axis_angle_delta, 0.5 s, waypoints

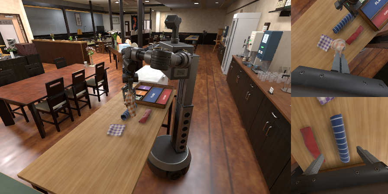R 458 -36 178, 0 0 -100, 85 -53 0, 105. L 471 239 406, 0 -31 -95, -100 1 0, 2. Base. Camera 567 1246 841, -19 -87 -45, -98 21 0

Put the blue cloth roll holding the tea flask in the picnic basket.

right position: 0.1 -0.5 -3.4; rotation: -0.03 -0.01 -1.00 0.5; gripper: 10.1
left position: 0.0 0.0 0.0; gripper: 0.0
base: 0.0 0.0 0.0
